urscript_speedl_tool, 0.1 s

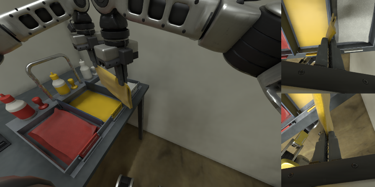R -62 190 276, 0 100 -1, 71 0 71, 4. L -202 190 414, 0 100 0, 71 1 71, 4. Base. Head 12 42. Camera 1222, 0 67 74, 100 0 0

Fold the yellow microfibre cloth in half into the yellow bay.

speedl(in_tool([0.000, 0.000, 0.000, 0.00, 0.00, 0.00]), a=5) # right
rq_move(255) # right
speedl(in_tool([0.010, -0.006, 0.001, 0.00, 0.00, 0.00]), a=5) # left
rq_move(251) # left
set_base([0.003, 0.000, 0.50])
set_head([0.00, 0.00])
